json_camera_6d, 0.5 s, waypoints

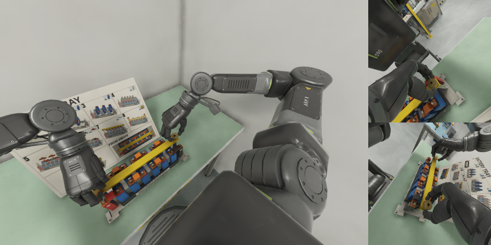R -36 51 494, -5 67 74, -85 37 -39, 27, tips 15 27 124, 24 68 126, 6 68 125, -9 42 56, -22 42 51. L -255 191 355, -4 67 74, -50 -66 56, 27, tips 15 -25 124, 24 -66 126, 7 -67 125, -10 -42 56, -22 -42 51. Base. Head -42 45. Camera 529, 4 -67 -74
{"right": {"position": [-0.036, 0.051, 0.494], "rotation": [0.531, 0.646, -0.548, -0.846, 0.368, -0.385], "gripper": 0.027, "thumb": [0.015, 0.027, 0.124], "index": [0.024, 0.068, 0.126], "middle": [0.006, 0.068, 0.125], "ring": [-0.009, 0.042, 0.056], "little": [-0.022, 0.042, 0.051]}, "left": {"position": [-0.255, 0.191, 0.355], "rotation": [-0.868, 0.343, -0.360, -0.495, -0.661, 0.564], "gripper": 0.027, "thumb": [0.015, -0.025, 0.124], "index": [0.024, -0.066, 0.126], "middle": [0.007, -0.067, 0.125], "ring": [-0.010, -0.042, 0.056], "little": [-0.022, -0.042, 0.051]}, "base": [0.000, 0.000, 0.000], "head": [-0.732, 0.787]}

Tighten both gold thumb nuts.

{"right": {"position": [-0.038, 0.051, 0.494], "rotation": [0.998, 0.066, -0.001, -0.050, 0.741, -0.670], "gripper": 0.046, "thumb": [0.015, 0.017, 0.124], "index": [0.024, 0.077, 0.126], "middle": [0.006, 0.077, 0.125], "ring": [-0.010, 0.040, 0.062], "little": [-0.021, 0.040, 0.056]}, "left": {"position": [-0.258, 0.191, 0.356], "rotation": [-0.143, 0.731, -0.668, -0.989, -0.133, 0.066], "gripper": 0.046, "thumb": [0.015, -0.017, 0.124], "index": [0.023, -0.078, 0.126], "middle": [0.007, -0.076, 0.125], "ring": [-0.010, -0.040, 0.063], "little": [-0.022, -0.039, 0.057]}, "base": [0.000, 0.000, 0.000], "head": [-0.729, 0.787]}
